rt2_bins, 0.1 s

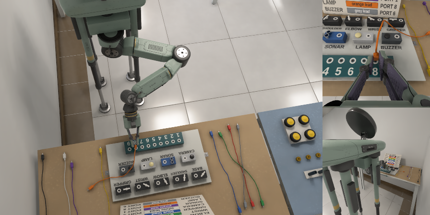R 708 10 83, 74 -5 -67, -5 -100 2, 13. Base. Camera 1141 -40 1533, -37 15 -92, 24 97 6

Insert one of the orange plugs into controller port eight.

0 128 128 125 128 128 128 255 128 128 128
